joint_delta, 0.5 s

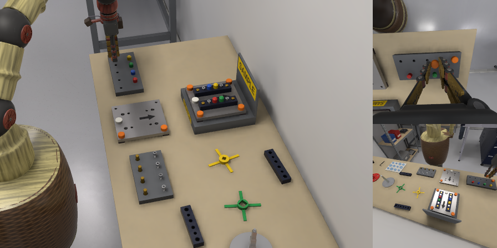R joints -59 45 20 67 0 47 58, 409 619 87, 1 1 -100, 0 100 1, 22. Torso joints 265. Base. Camera 308 -1055 1298, 17 70 -69, 97 -23 0

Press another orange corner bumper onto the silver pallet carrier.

R549338579688501396451478
